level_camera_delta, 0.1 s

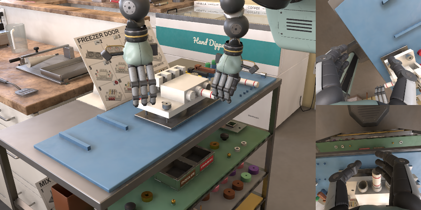R 217 463 1084, -7 100 6, -65 0 -76, 33, tips 0 -26 145, 23 25 147, 0 25 147, -23 25 146. L -64 363 890, 0 100 1, -24 -1 97, 98, tips 0 59 145, 23 -58 147, 0 -57 147, -23 -58 147. Base. Camera 566, -2 42 91, 100 4 0

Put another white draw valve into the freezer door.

R481503520507500509499t500500500i500500500m500500500r500500500 L500500501500500500501t500500500i500500500m500500500r500500500 B500500500
